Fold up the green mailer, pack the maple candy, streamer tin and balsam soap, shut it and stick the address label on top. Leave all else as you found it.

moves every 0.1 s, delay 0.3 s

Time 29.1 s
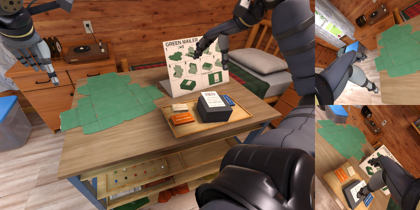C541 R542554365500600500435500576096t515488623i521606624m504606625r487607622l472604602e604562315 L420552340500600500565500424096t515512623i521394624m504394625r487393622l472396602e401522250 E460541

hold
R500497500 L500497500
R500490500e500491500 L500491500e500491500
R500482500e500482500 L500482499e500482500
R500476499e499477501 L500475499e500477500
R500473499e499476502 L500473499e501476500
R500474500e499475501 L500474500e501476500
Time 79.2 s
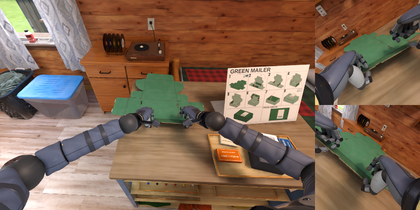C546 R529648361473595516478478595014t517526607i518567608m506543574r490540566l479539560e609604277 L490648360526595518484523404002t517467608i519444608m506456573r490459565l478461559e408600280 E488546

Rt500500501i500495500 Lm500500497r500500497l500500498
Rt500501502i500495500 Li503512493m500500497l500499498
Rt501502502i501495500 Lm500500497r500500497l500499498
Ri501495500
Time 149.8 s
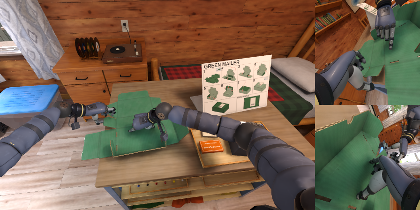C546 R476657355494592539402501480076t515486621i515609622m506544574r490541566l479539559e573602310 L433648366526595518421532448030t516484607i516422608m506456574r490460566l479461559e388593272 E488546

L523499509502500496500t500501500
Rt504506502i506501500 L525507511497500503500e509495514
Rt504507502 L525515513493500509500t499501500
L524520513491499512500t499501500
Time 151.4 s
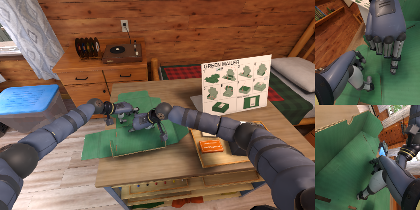C546 R476656355494592538402501481076t515485621i515608622m506544574r490541566l479539559e572602310 L460656372517598512419521446030t515484607i516422608m506456574r490460566l479461559e405592286 E488546

L480479499505500492500e474498485
L472478497505500492500t501501500
L467484497503500493500
L464494496503500494500t500499500
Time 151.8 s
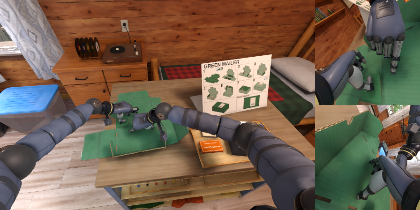C546 R475656354493592538402501481076t515485621i515608622m506544574r490541566l479539559e572602310 L458654371520597513419524447030t516484607i516422608m506456574r490460566l479461559e402593284 E488546

Ri506499500 L464496493502500496500
L466489486499501500500
L467483480497503504500e470481481
L468486474496503506500e470480480
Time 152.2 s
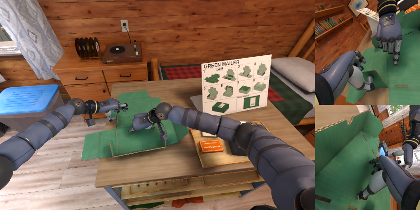C546 R476656355493592538402501481076t515485621i515608622m506544574r490541566l479539559e572602310 L448646369528594519422534448031t517485607i516422608m506456574r490460566l479461559e392593276 E488546

L468494471495503506500e473484476
L470505469495503505500e478490476
L471514469496503505500e481493475
L473519468496503505500
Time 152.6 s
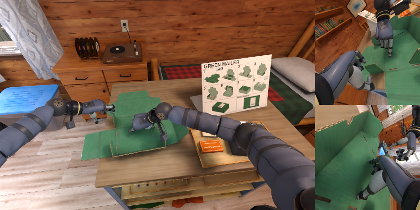C546 R476656354493592538402501481076t515485621i515608623m506544574r490541566l479539559e572602310 L433639359525595518419531450030t516484607i516422608m506456574r490460566l479461559e381587267 E488546

Rt504508502 L476522468496503505500
L481525468496503506500
L484528468496503506500
L486530468495503505500
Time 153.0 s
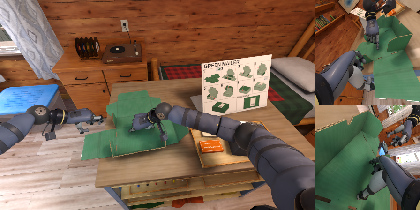C546 R476656354493592538402501481076t515485621i515608623m506544574r490541566l479539559e572602310 L420642344518598512415521452030t516484607i516422608m506456574r490460566l479461559e372584256 E488546

L489527473496502504500
L494516486
L497506498499501501500
hold
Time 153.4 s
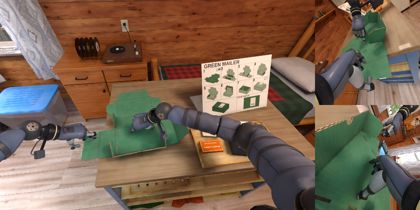C546 R476656354493592538402501481076t515485621i515608623m506544574r490541566l479539559e572602310 L414651331511599507412513454030t516484607i516422608m506456574r490460566l479461559e368584246 E488546

hold
hold
hold
L499502503
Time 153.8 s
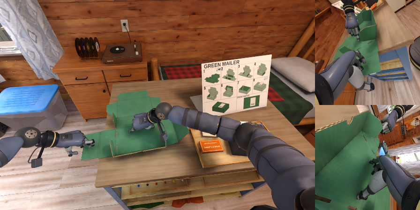C546 R476656354493592538402501481076t515485621i515608623m506544574r490541566l479539559e572602310 L412656324508600505411509456030t516484607i516422608m506456574r490460566l479461559e367584244 E488546

Ri506499500
L499502503
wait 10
L499504504
L501509504
L503515504
L504513504e503503505
L504508504
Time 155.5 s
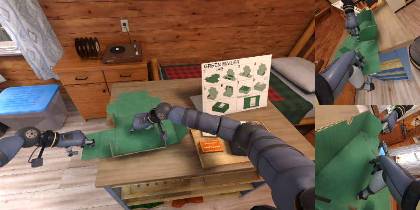C546 R476656354493592538402501481076t515485621i515608623m506544574r490541566l479539559e572602310 L412657325508600504411509456030t516484607i516422608m506456574r490460566l479461559e367584244 E488546

Ri507499501 L504503505
L504503504
L505503504
L506502504t500499499
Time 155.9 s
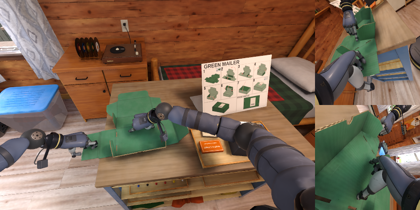C546 R476657354493592538402501481076t515485621i515608623m506544574r490541566l479539559e572602310 L414660325508600504411509456030t516484607i516422608m506456574r490460566l479461559e368585245 E488546

L506500504
L506498505
Rt504508502 L506494505500500498500t501496498
L506491505501500496500t501495497
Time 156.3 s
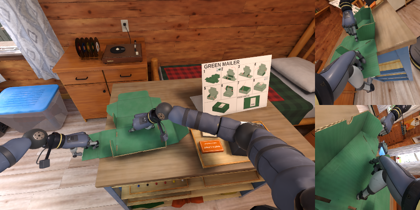C546 R476656355493592538402501481076t515485621i515608623m506544574r490541566l479539559e573602310 L416660325507600504411509456032t515486608i516422608m506456574r490460566l479461559e369586246 E488546

Ri506498501 L507489505502500494500t501494497
L508489505502500494500t501494496
Rt504508502 L509490505502500494500t501493496
Ri506499500 L510491505502500494500t501492496
